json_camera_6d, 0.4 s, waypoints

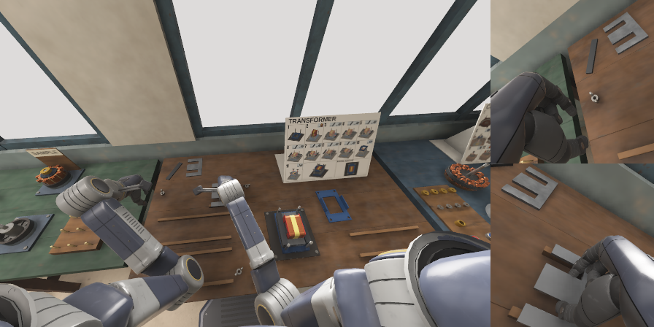R -106 132 721, -19 63 75, -8 -77 63, 20, tips 15 22 124, 15 70 125, 7 44 63, -10 42 57, -22 41 51. L -361 120 586, 0 66 76, 26 73 -63, 17, tips 15 -24 124, 15 -69 125, 7 -43 74, -10 -40 66, -21 -39 59. Base. Camera 1456, 0 -65 -76
{"right": {"position": [-0.106, 0.132, 0.721], "rotation": [-0.979, -0.058, -0.194, -0.079, -0.772, 0.630], "gripper": 0.020, "thumb": [0.015, 0.022, 0.124], "index": [0.015, 0.070, 0.125], "middle": [0.007, 0.044, 0.063], "ring": [-0.010, 0.042, 0.057], "little": [-0.022, 0.041, 0.051]}, "left": {"position": [-0.361, 0.120, 0.586], "rotation": [0.967, -0.191, 0.171, 0.256, 0.731, -0.633], "gripper": 0.017, "thumb": [0.015, -0.024, 0.124], "index": [0.015, -0.069, 0.125], "middle": [0.007, -0.043, 0.074], "ring": [-0.010, -0.040, 0.066], "little": [-0.021, -0.039, 0.059]}, "base": [0.000, 0.000, 0.000]}

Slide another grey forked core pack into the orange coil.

{"right": {"position": [-0.107, 0.126, 0.714], "rotation": [-0.979, -0.058, -0.195, -0.079, -0.773, 0.629], "gripper": 0.005, "thumb": [0.016, 0.040, 0.120], "index": [0.017, 0.054, 0.121], "middle": [0.007, 0.045, 0.063], "ring": [-0.010, 0.042, 0.056], "little": [-0.021, 0.041, 0.051]}, "left": {"position": [-0.360, 0.120, 0.586], "rotation": [0.967, -0.190, 0.172, 0.256, 0.731, -0.633], "gripper": 0.017, "thumb": [0.015, -0.024, 0.124], "index": [0.015, -0.069, 0.125], "middle": [0.006, -0.043, 0.074], "ring": [-0.010, -0.040, 0.065], "little": [-0.021, -0.039, 0.059]}, "base": [0.000, 0.000, 0.000]}
